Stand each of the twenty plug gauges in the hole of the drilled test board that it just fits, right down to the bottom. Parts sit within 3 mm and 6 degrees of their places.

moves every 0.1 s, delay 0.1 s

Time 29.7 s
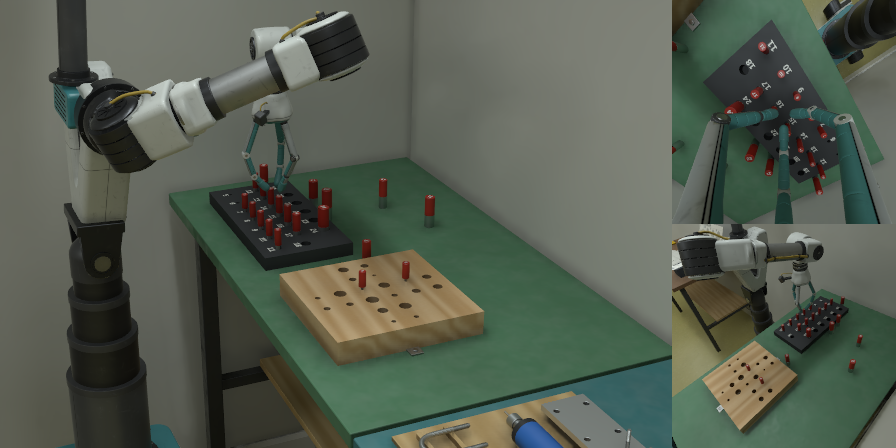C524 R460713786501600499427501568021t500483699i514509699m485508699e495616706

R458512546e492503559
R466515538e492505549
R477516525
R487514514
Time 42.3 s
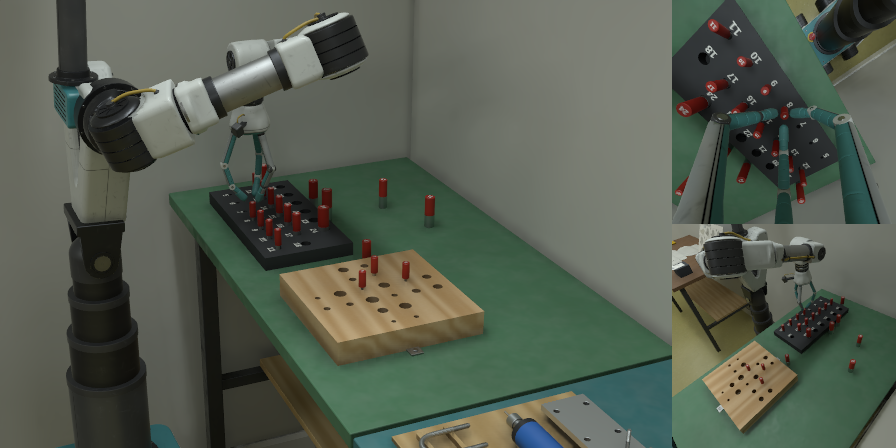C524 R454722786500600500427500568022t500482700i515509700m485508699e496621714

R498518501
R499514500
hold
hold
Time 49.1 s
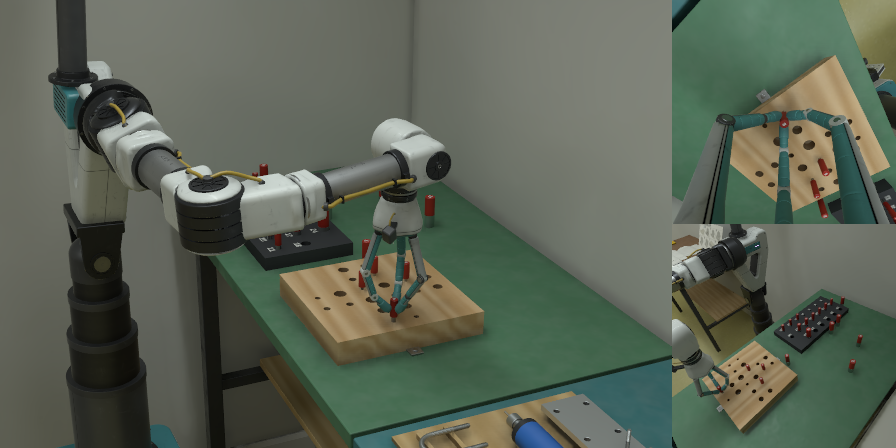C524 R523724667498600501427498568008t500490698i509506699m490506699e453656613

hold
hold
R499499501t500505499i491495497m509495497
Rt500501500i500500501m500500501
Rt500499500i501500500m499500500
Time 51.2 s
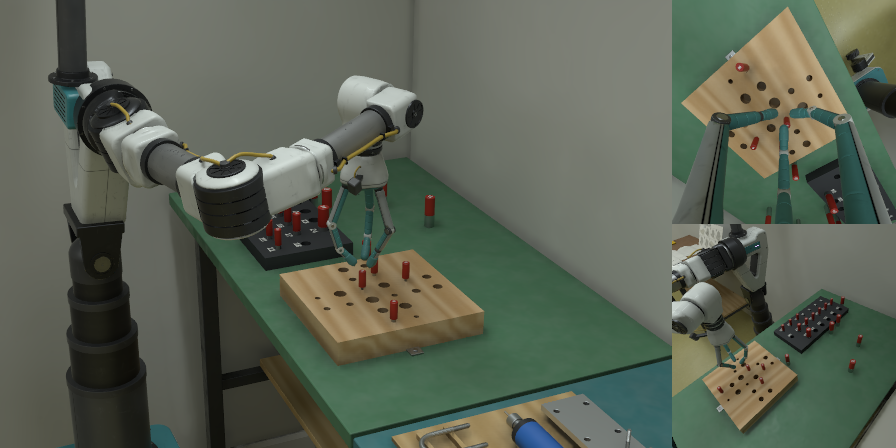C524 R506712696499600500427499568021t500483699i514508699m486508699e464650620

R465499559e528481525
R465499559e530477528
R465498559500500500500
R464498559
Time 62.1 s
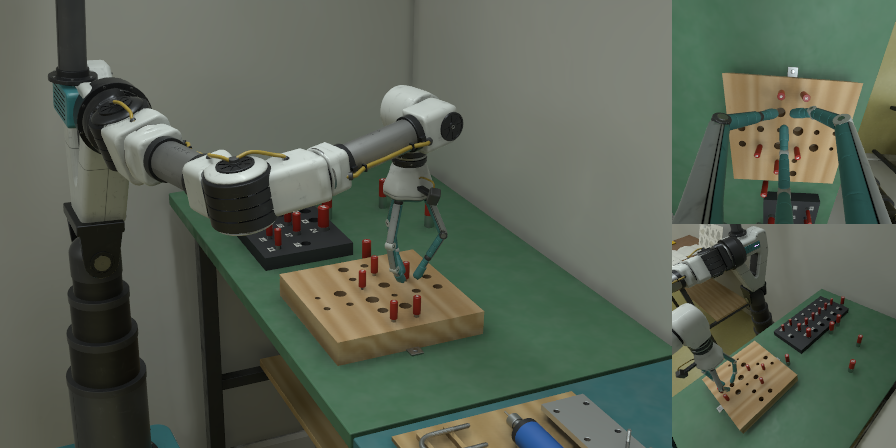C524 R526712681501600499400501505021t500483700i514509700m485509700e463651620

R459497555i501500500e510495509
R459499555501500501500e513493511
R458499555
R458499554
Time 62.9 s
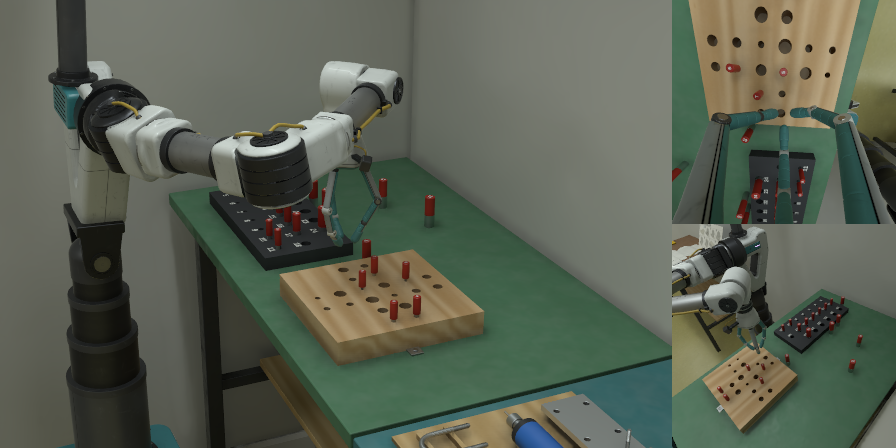C524 R499712717500600499400500505022t500483700i515509700m485509700e477644632

R458498555
R458499555
R459499554
R458500555e529486551
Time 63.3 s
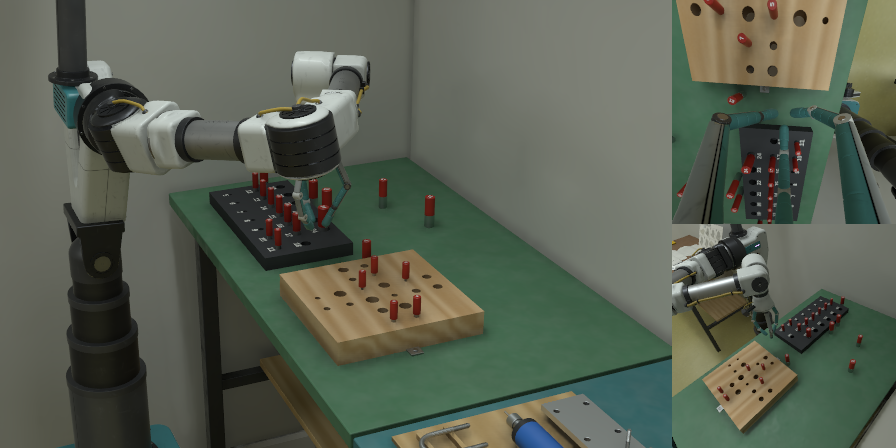C524 R485712735501600499400501505022t500483700i515509700m485509700e488638648

R458501554e526484556
R459505554e524486560
R461508552e521490561
R465512545e517496554
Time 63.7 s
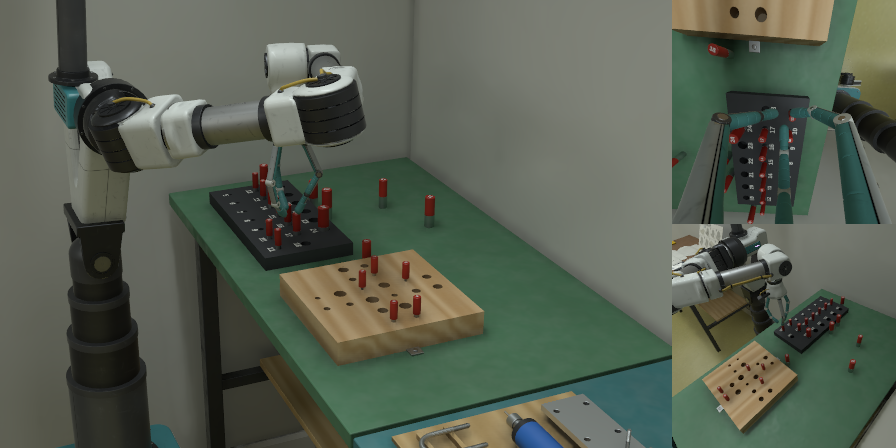C524 R470714755501600499400501505022t500483700i515509700m485509700e497633670

R471514537e512500546
R480515523
R489513513
R495508505
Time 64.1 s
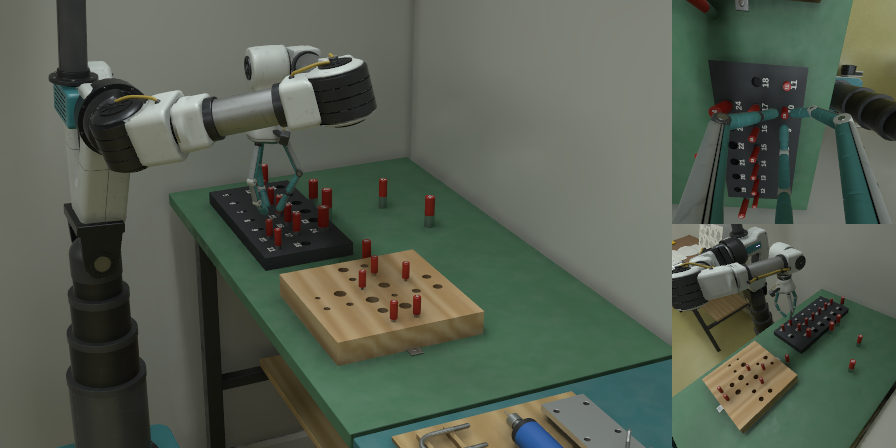C524 R464719763500600499400500505022t500483700i515509700m485509700e500633683

hold
hold
hold
R500503500
R500508500
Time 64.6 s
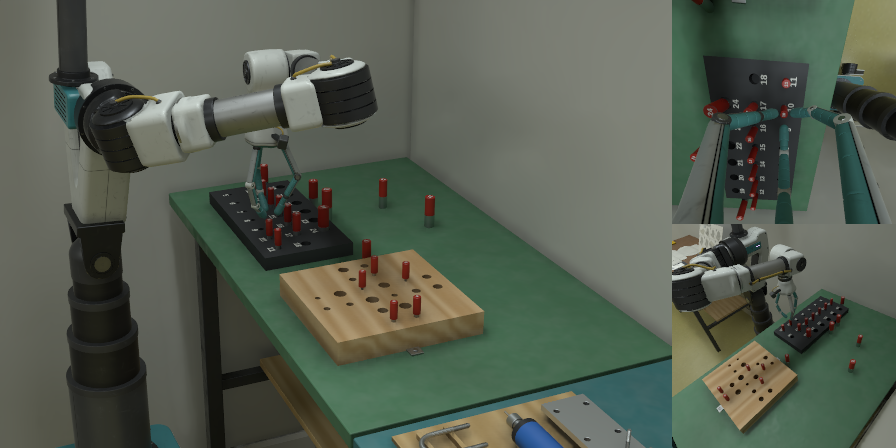C524 R464719763500600500400500505022t500483700i515509700m485509700e500633684

R501515500
R500519500
R499518500
R499514501
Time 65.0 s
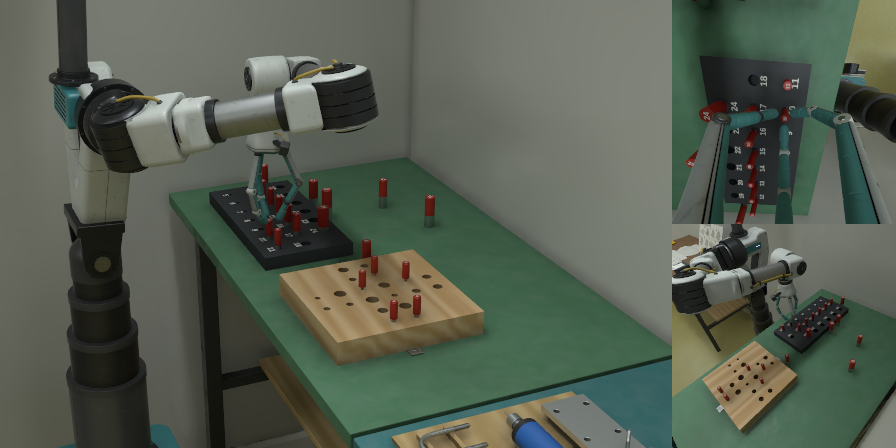C524 R465724763500600500400500505022t500483700i515509700m485509700e501637684

R499507501
hold
hold
hold
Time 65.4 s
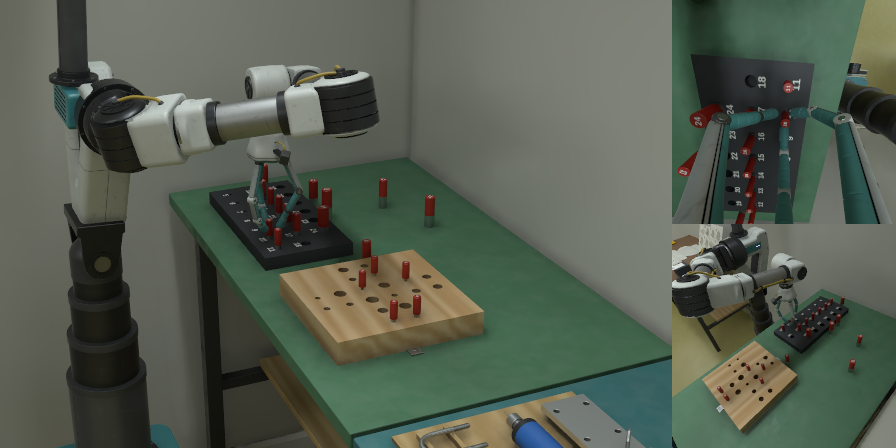C524 R465727763500600500400500505022t500483700i515509700m485509700e501638684

R498500501t500503500i497499500m503498500
Rt500505500i495497500m505497500
Rt500505500m505497500
R499500500t500505500i495497500m504497500
Rt500502499i496498498m504498498
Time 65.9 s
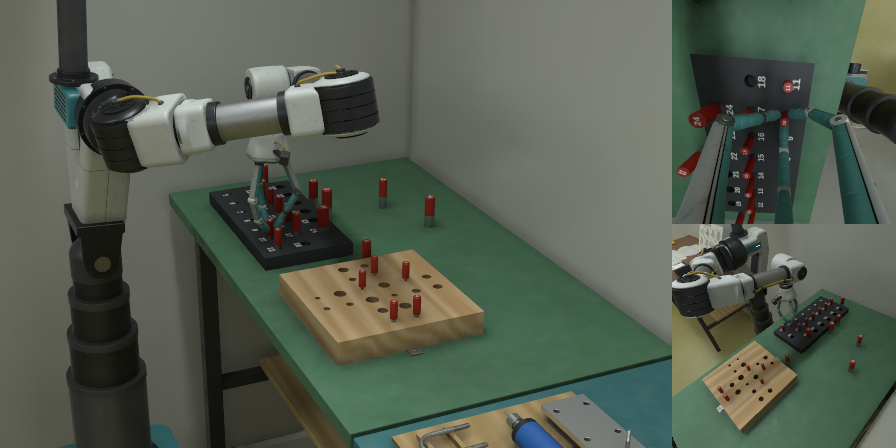C524 R464727763500600500400500505012t500488700i512506700m489506700e501638685

R499499500t500507497i490495495m511494495
R499493500t500511495i484491492m517491492
R499484501t500512495
R499470500i484491494
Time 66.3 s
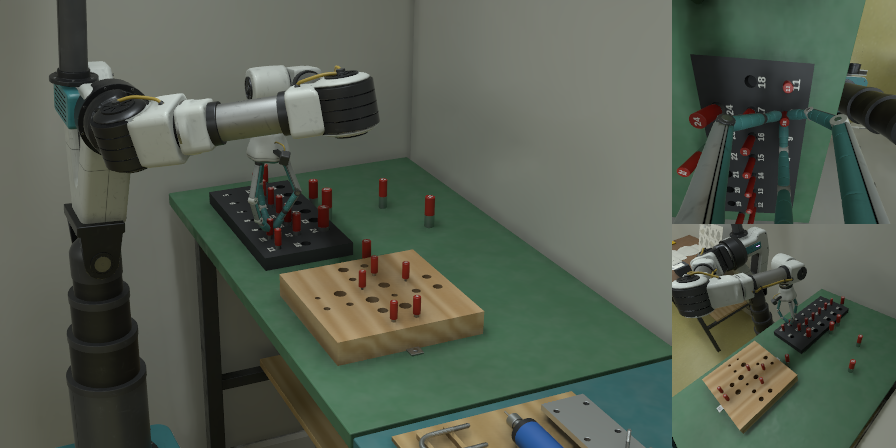C524 R465726763500600500400500505009t500490698i510505699m491505699e501637684

R499458498i484491493e493479487
R502451490m517492493
R505450479t500510497i483491493
R510456464
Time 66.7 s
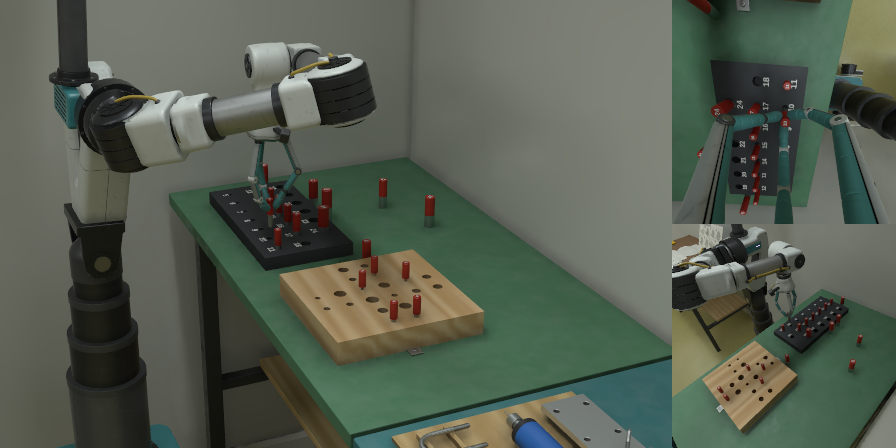C524 R466709759500600500400500505008t500491698i510506699m491505699e498630678

R515465451
R519477441
R520488436e467516423
R520495435
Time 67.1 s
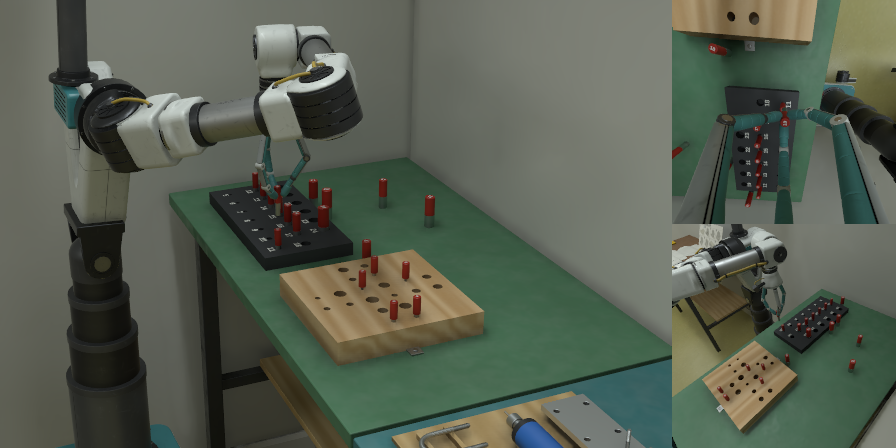C524 R472702742500600501400500505009t500491698i510506699m491505699e491632655

R520499434
R520501435
R521503435
R520506435
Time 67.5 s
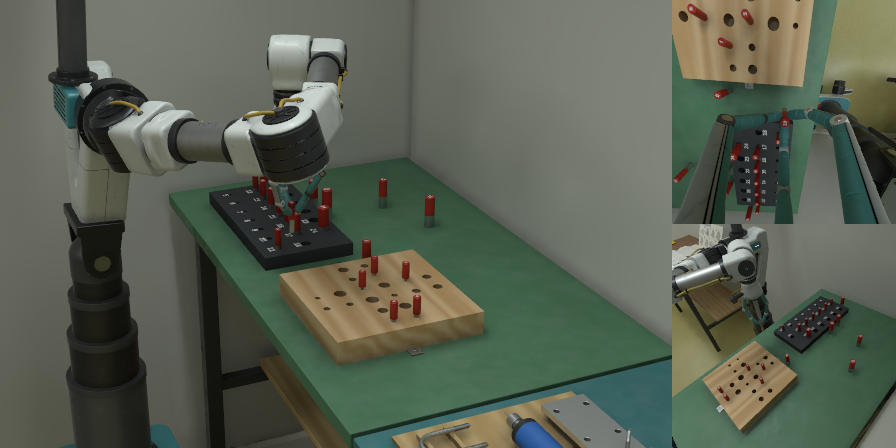C524 R480703720500600501400500505009t500491698i510506699m491505699e476641632

R520508435
R519512436
R519516440
R515520451
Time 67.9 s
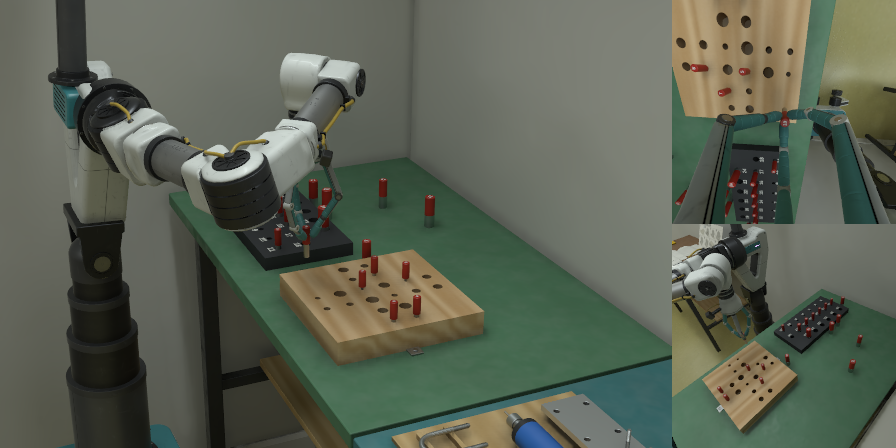C524 R487707698500600501400500505008t500491698i510506699m491505699e459652616

R511523463
R506521479
R502518490
hold
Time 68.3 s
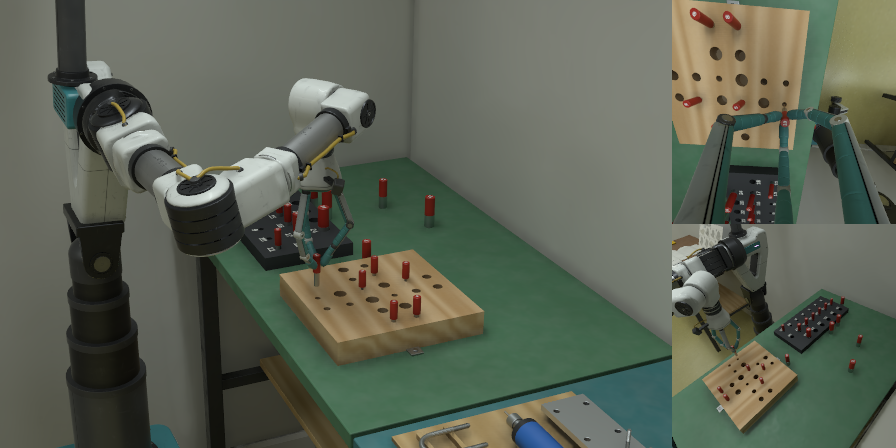C524 R490714689500600500400500505008t500491698i510506699m491505699e450656611

R499504501
R499500501
hold
Rm517493493
hold
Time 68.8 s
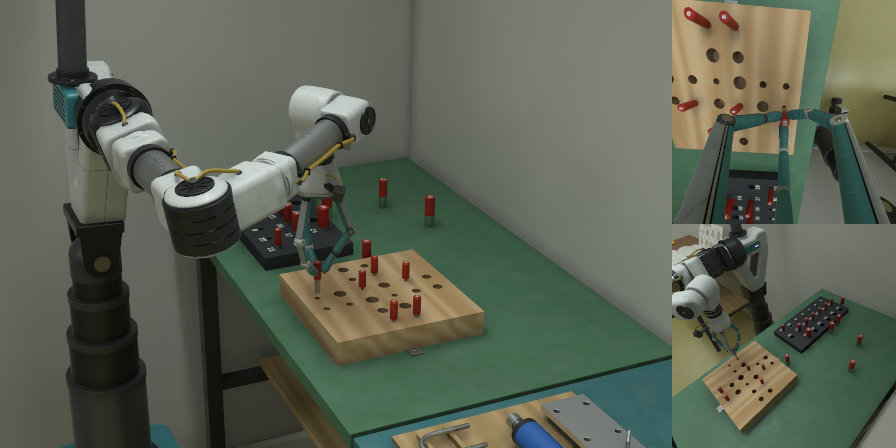C524 R490716688500600500400500505009t500491698i510506699m491505699e450656611

R498500501499500500500
R498502503498500500500
R498505503
R499506503498500499500
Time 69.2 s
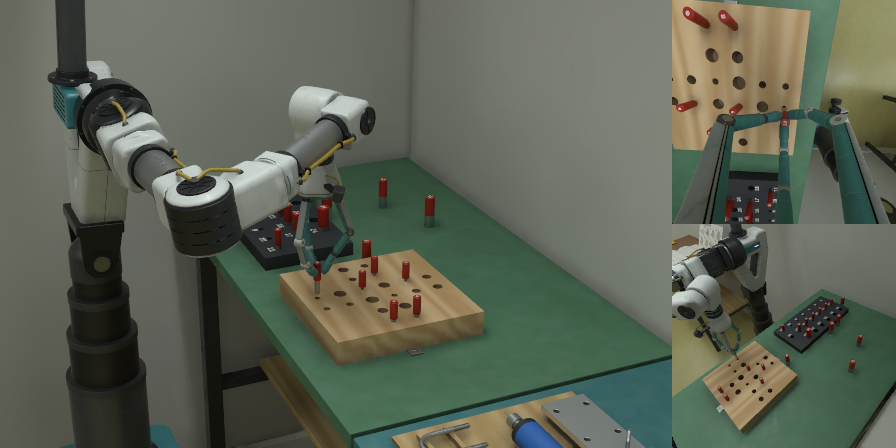C524 R490716689500600498400500505009t500491698i510506699m491505699e451656612

R499505501
R499504501
R499504501500500500500
R499504501
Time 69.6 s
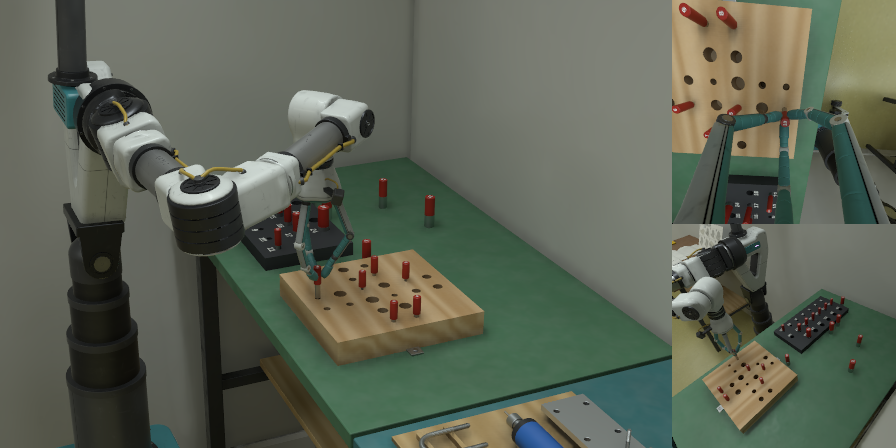C524 R490719689501600497400501505009t500491698i510506699m491505699e451656612

R499503501
hold
hold
hold
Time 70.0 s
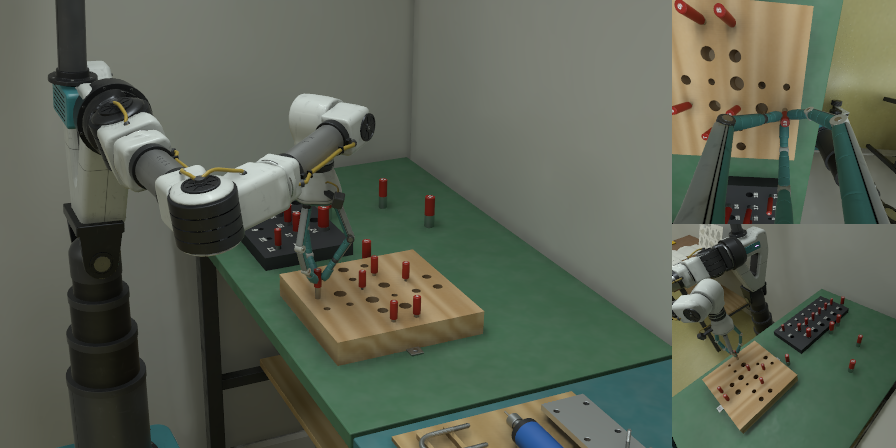C524 R490720689500600498400501505009t500491698i510506699m491505699e451656612

R498503500
R498506500
R498509500
R499509501
R499507501
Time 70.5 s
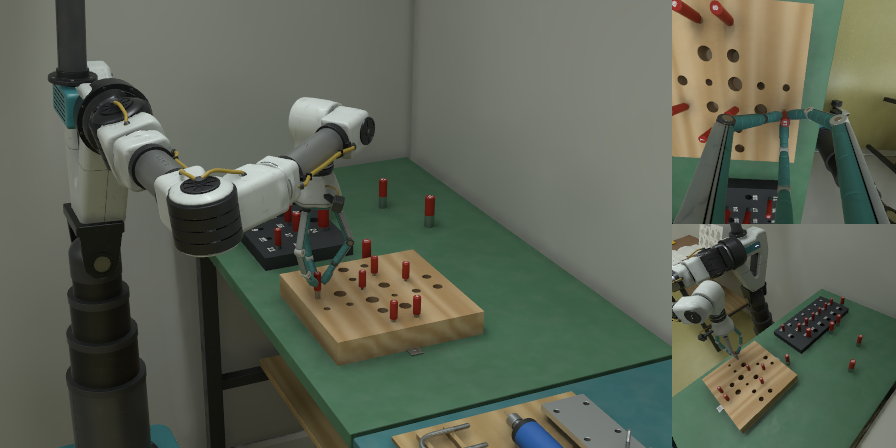C524 R490722689500600497400500505009t500491698i510506699m491505699e451656612

R499505501t500509497i482492493m518493493
hold
hold
hold
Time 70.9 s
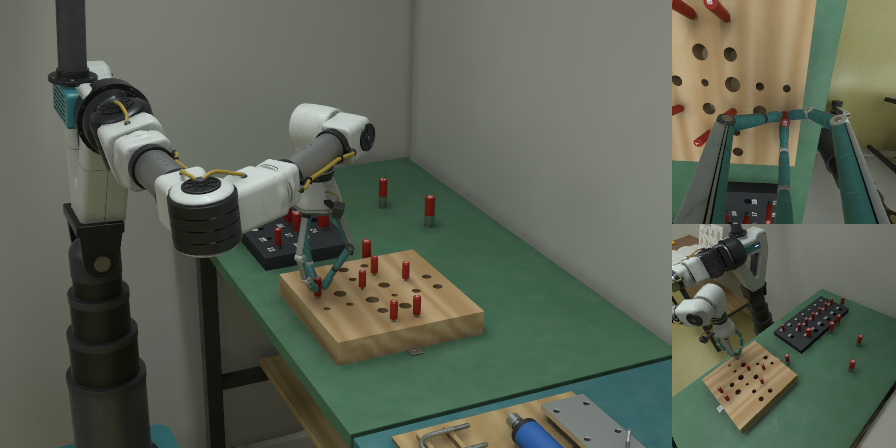C524 R490724689500600498400501505009t500491698i510506699m491506699e451656612

Rt500505499i491496497m509496497
Rt500501500i500500501m500500501
Rt500499500i501500500m499501500
Rt500498500i501501500m499501500
Rt500498499i501501499m499501499
R499497501t500497500i502501500m498501500
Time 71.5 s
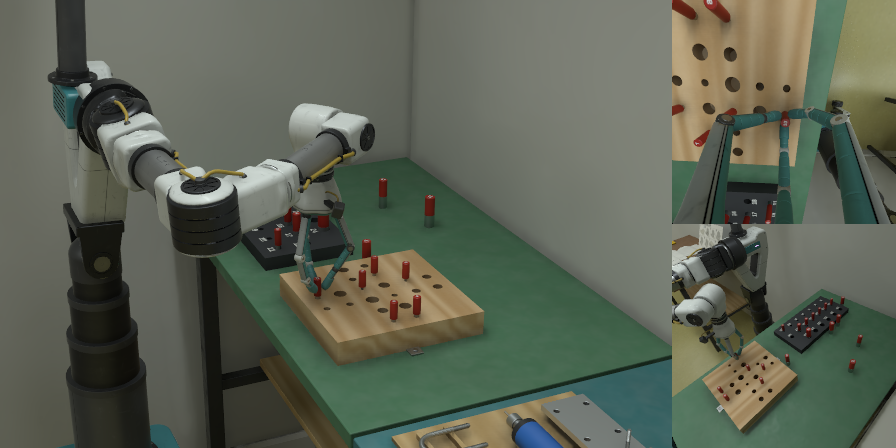C524 R490724689500600497400501505013t500488698i512507699m489507699e451656612

R499491501i502501500
R499484501t500497501m498501500
R498476502i501501500m498501500
R496471506t500497501m498501500
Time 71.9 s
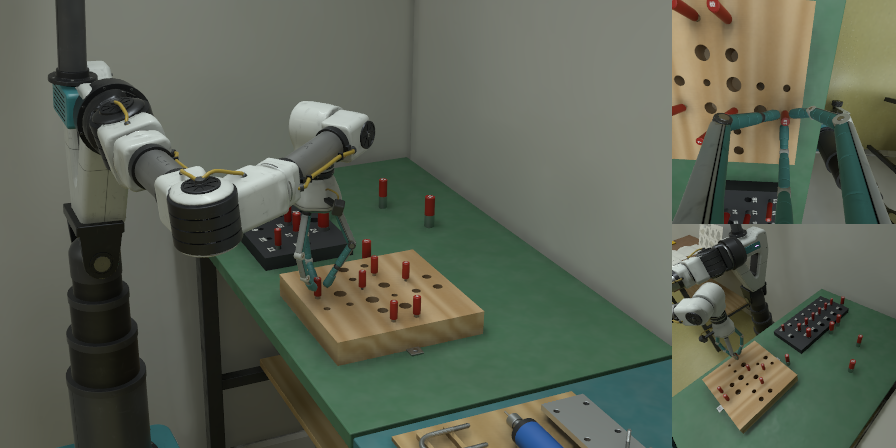C524 R490720689501600498400501505019t500485699i514508699m487508699e451656612

R492471519
R488475534
R483483550
R480491561501500500500
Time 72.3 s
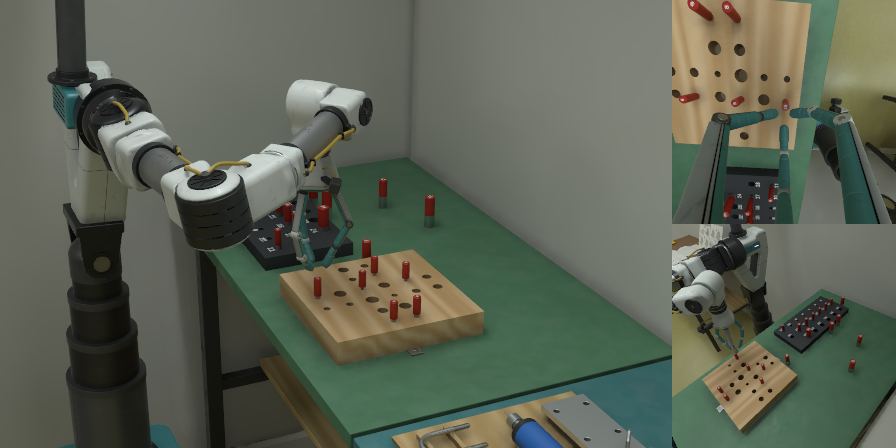C524 R488712695501600498400501505021t500483700i515508699m485509699e460652617

R477496567
R476498569e550470547
R475499570501500501500e550467552
R476500569e547468558
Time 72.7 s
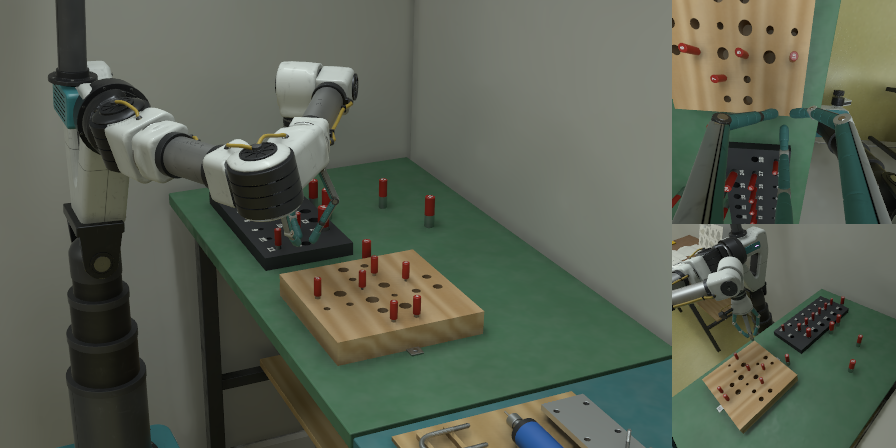C524 R480711720501600498400501505021t500483700i515508699m485509699e478643634

R476504568502500501500e542477563
R477507566
R479511559
R482514550
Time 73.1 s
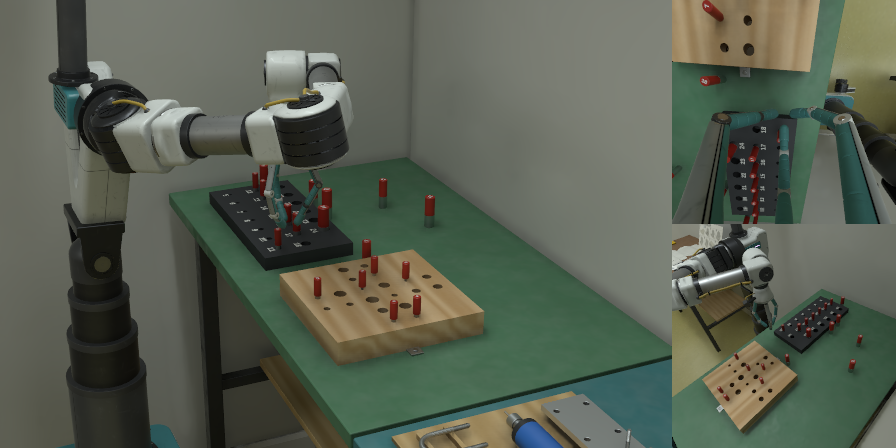C524 R473713739500600499400500505021t500483700i515508699m485509699e493636657

R488515534
R492515519
R496509507
hold
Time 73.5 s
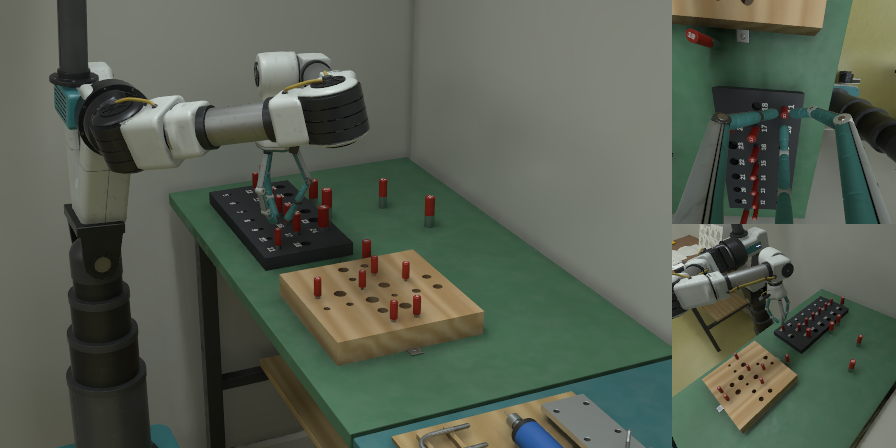C524 R470718751500600499400500505021t500483700i515508699m485509699e497636668

hold
hold
R499503501
R499508501
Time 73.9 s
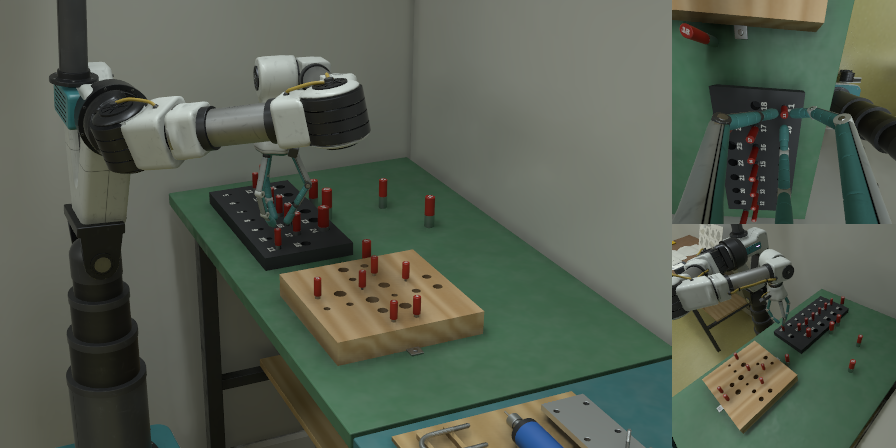C524 R469719751500600500400500505021t500483700i515508699m485509699e497637668

R500515501
R499520501
R499519500
R499514500
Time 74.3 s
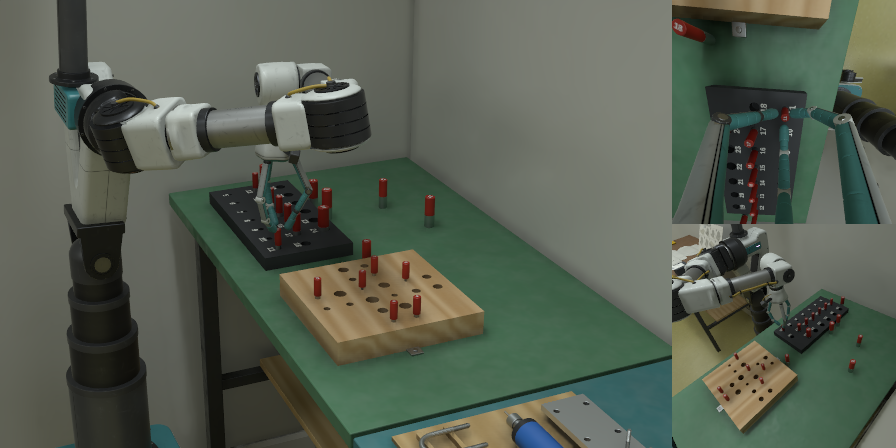C524 R470725751500600500400500505021t500483700i515508699m485509699e498640668

R499507501
hold
hold
hold
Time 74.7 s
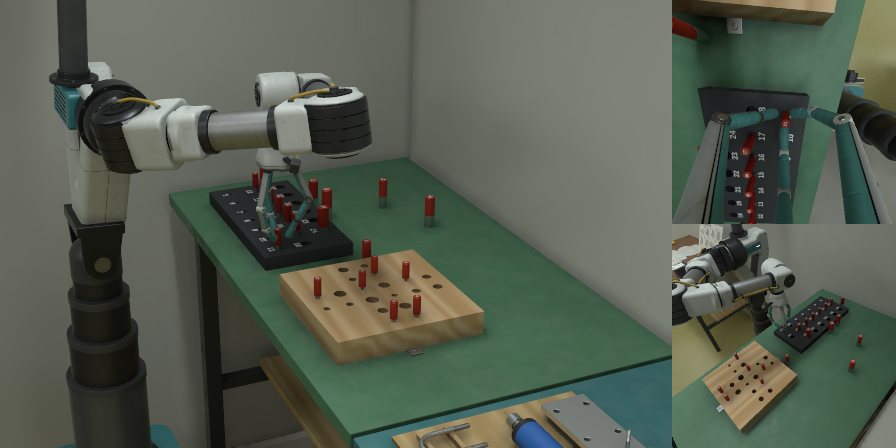C524 R470727751500600500400500505021t500483700i515508699m485509699e498641669

R498500500t500503500i498499500m502498500
Rt500505500i496498500m504497500
Rt500505500
Rt500505500i496498500m504498500
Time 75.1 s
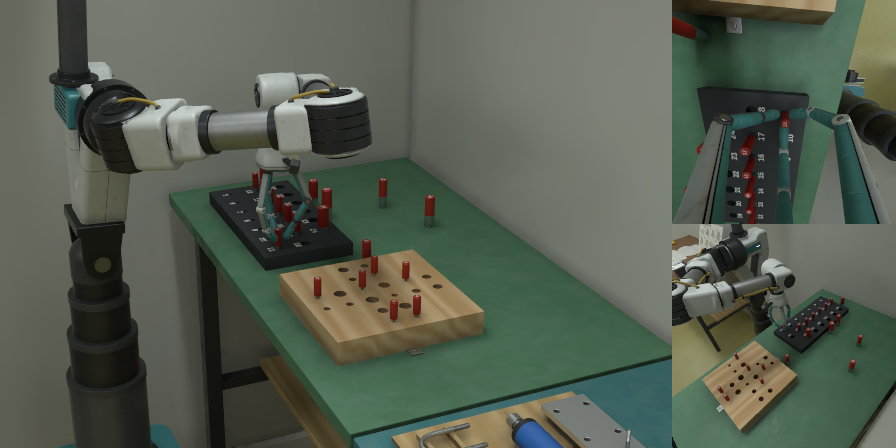C524 R470727751500600500400500505013t500488700i512507699m488506700e498641669

Rt500501500i499499500m502499500
R499498501t500505498i493496497m507496497
R499493501t500510496i487492494m514493494
R499485501t500513494i483491492m517491492
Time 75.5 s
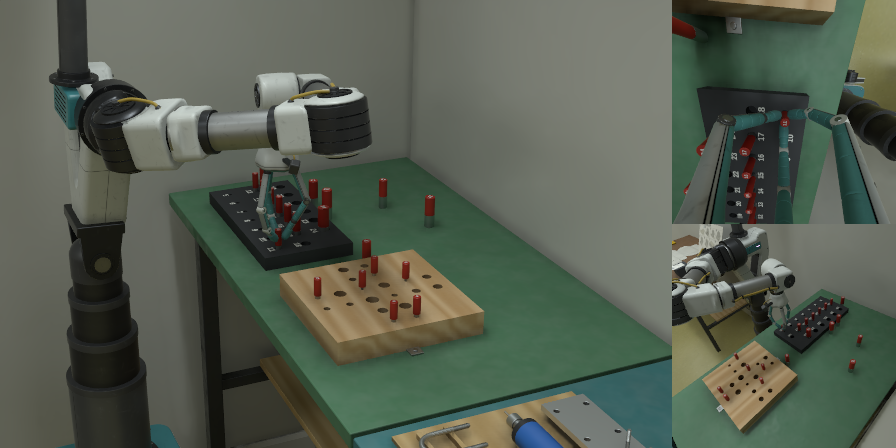C524 R470726751500600500400500505009t500490699i510506699m490505699e498641669

R499472500t500512495i484491493e494485493
R501462498t500511496
R507456491i484491493
R515457482
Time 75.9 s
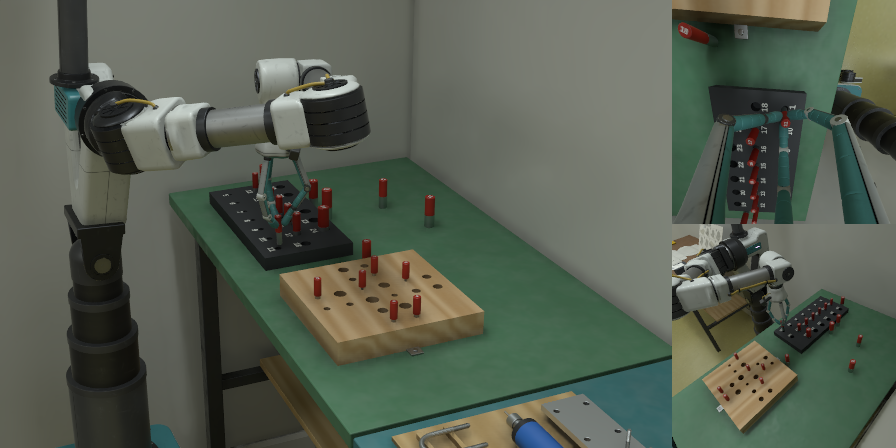C524 R470716750500600500400500505008t500491698i510506699m490505699e496635666

R526463469t500510496
R535470459
R542478452e470511442
R545485449e468512446
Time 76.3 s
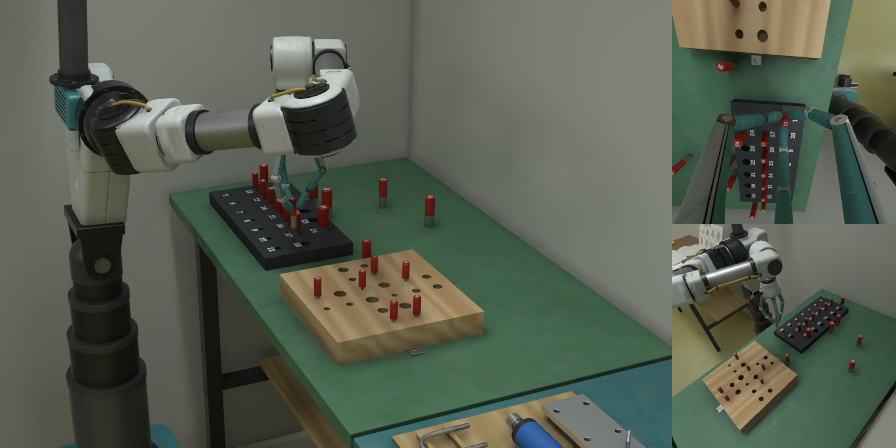C524 R483705736500600501400499505008t500491698i510506699m490505699e489636650

R546491448
R546496448
R547498448
R547499448t500510497i483491493m517493494
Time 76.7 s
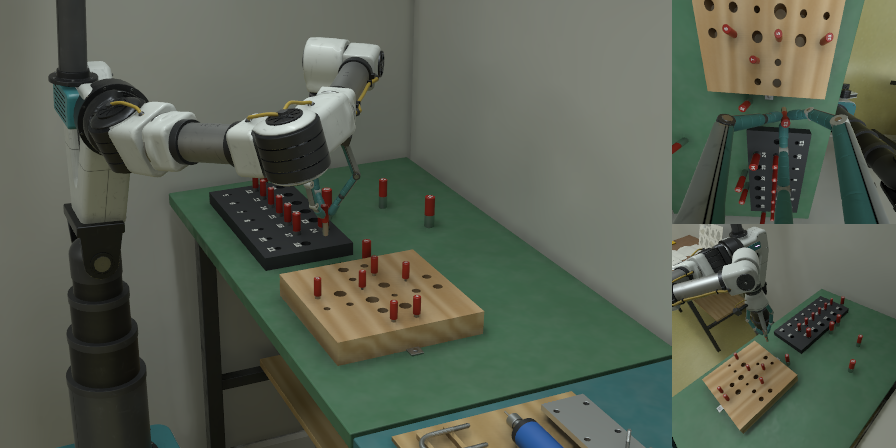C524 R500704719499600500400499505008t500491698i510506699m490505699e479641635

R546499447
R546500447
R545506449
R543512452
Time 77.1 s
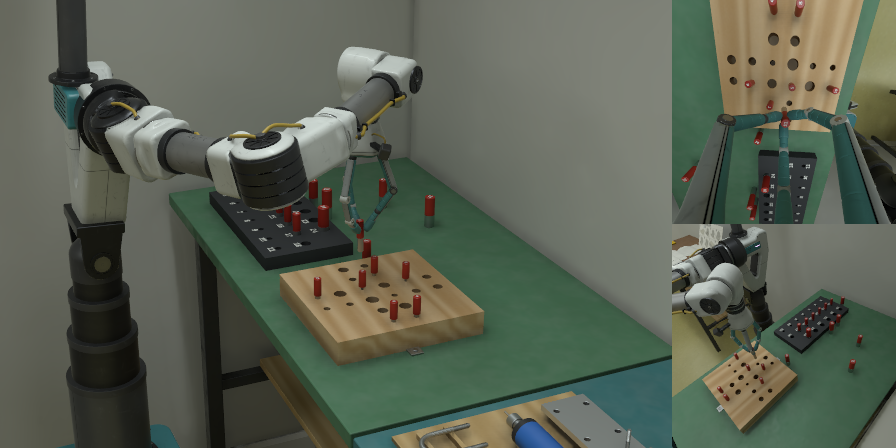C524 R514704703499600500400499505008t500491698i510506699m490505699e472646627

R535520460e487509489
R526524470e489506491
R514524483
R506519493
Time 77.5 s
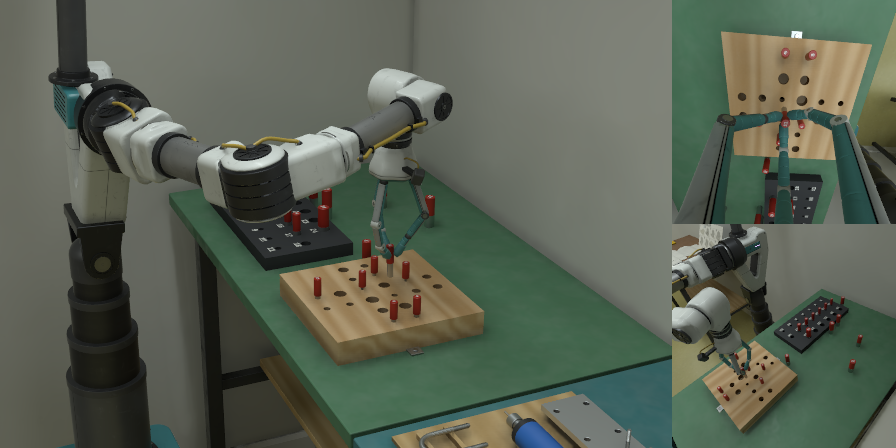C524 R525713691499600500400499505008t500491698i510506699m490505699e468648624

R501511499
R499505501499500499500
hold
R498499501
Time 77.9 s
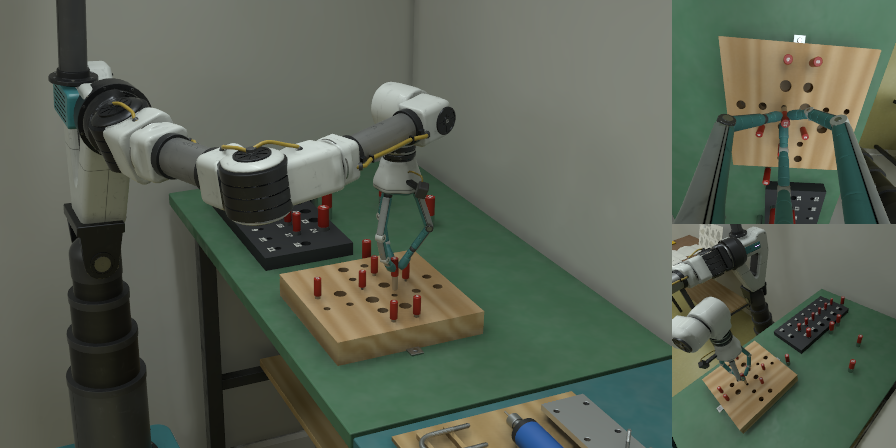C524 R525715691500600499400500505008t500491698i510506699m490505699e468649623

hold
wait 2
Rt500509497m518493493
R499497501
hold
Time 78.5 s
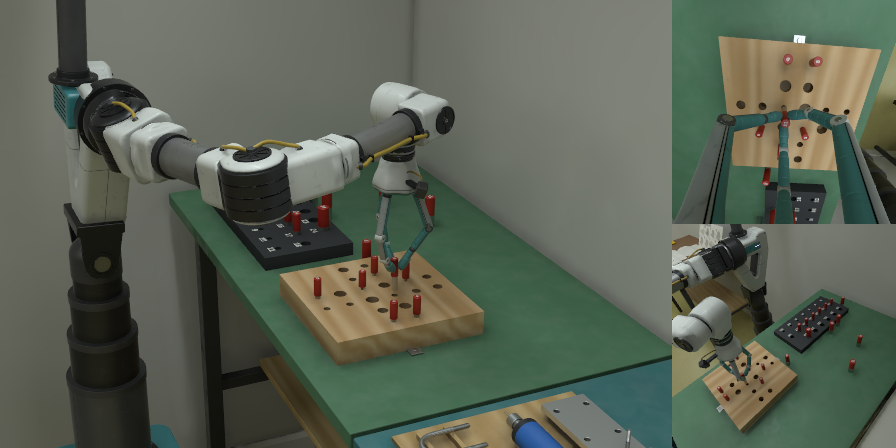C524 R525715691500600499400500505008t500491698i510506699m490505699e468649623

hold
hold
R499501501500500501500
R500504501500500503500
R500507501
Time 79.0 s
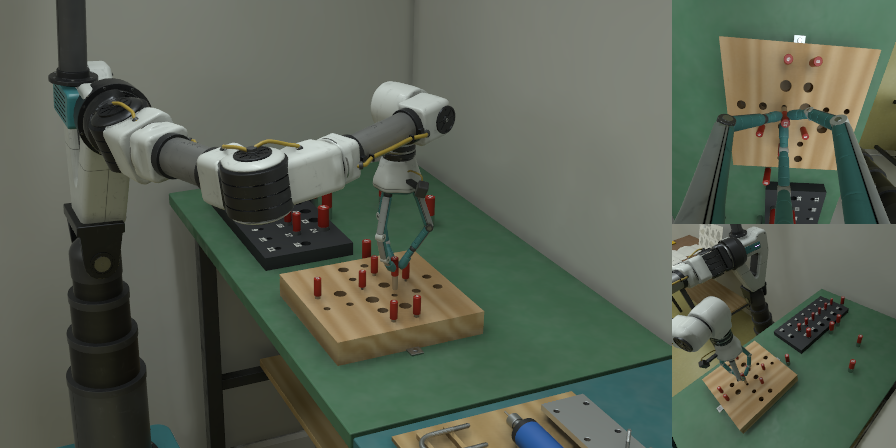C524 R525716691498600499400498505008t500491698i510506699m490505699e469649624

R500507501
R499506501
R499505501
R499504501
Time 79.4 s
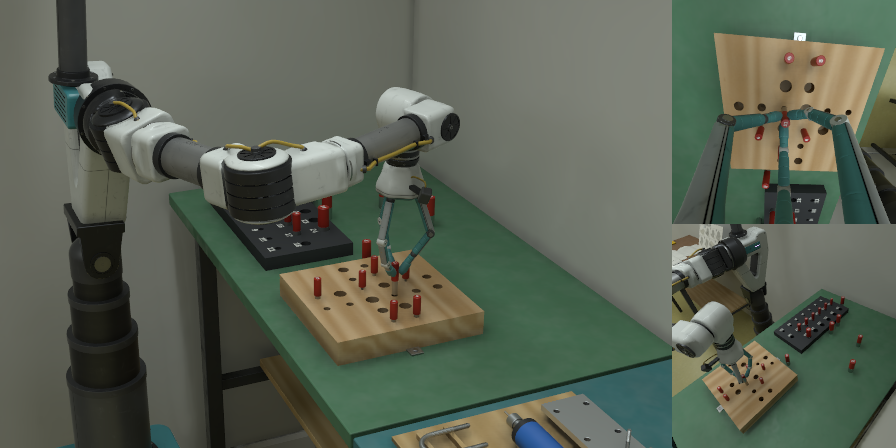C524 R525718692497600499400497505008t500491698i510506699m490505699e470649624

R499504501
hold
R498500500
hold
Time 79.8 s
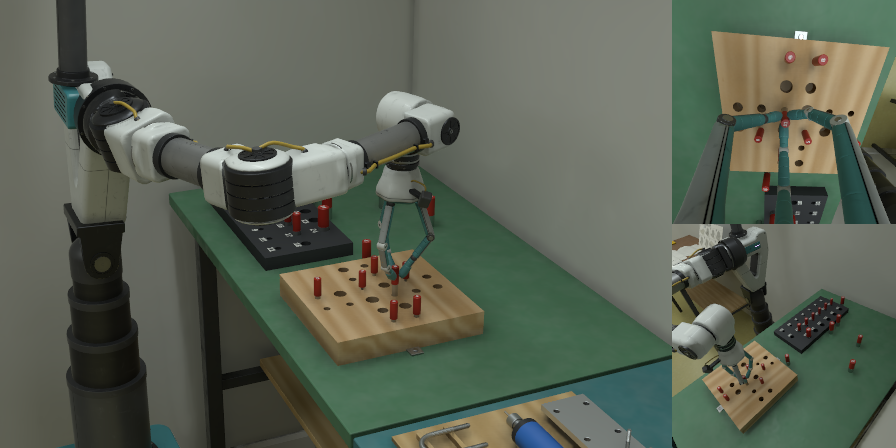C524 R525720692497600499400497505008t500491698i510506699m490505699e470650624

hold
hold
R499502501
R499506501
R498509501
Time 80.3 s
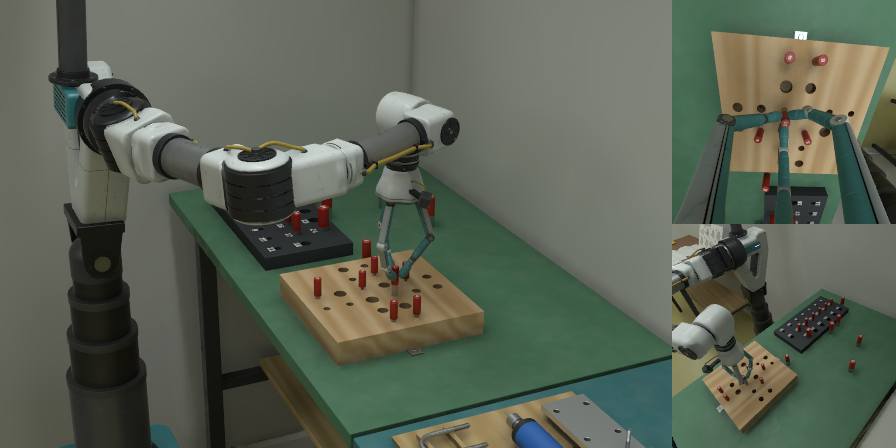C524 R525721692497600499400497505008t500491698i510506699m490505699e470650624

R498509501i482492492m518494492
R498507501
R499505500
R499503500
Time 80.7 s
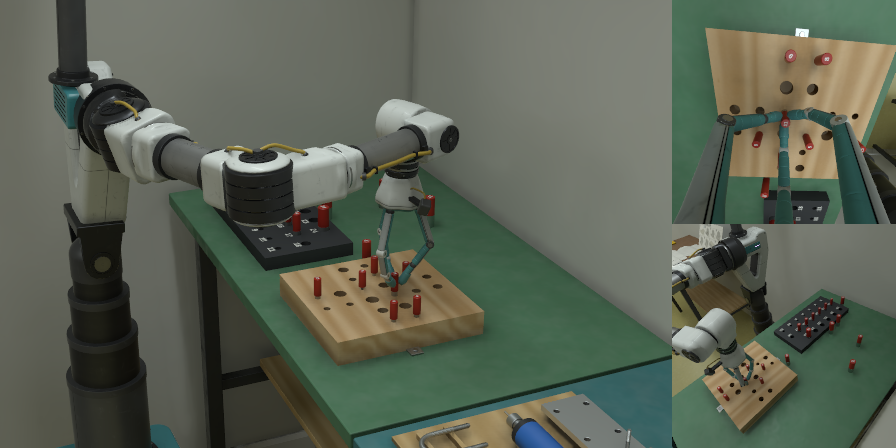C524 R525723692497600499400497505008t500491698i510506699m491505698e470651624

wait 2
Rt500506498i487494495m514495495
R499498501t500502500i495498499m505498499
Rt500499500i501500500m499500500
Rt500499500i501501500m499501500
Rt500498500i501501500m499501500
R498498500t500498500i501501500m498501500
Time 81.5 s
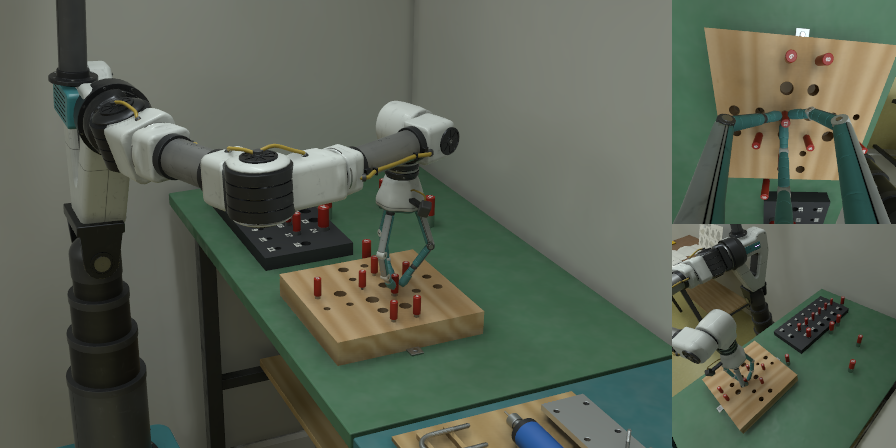C524 R525724692497600499400497505012t500489699i512507699m489506699e470651624

R498492500t500497500i502501500m498501500
R498485501
R498476502t500497500m499501500
R497472505t500497500m499501500
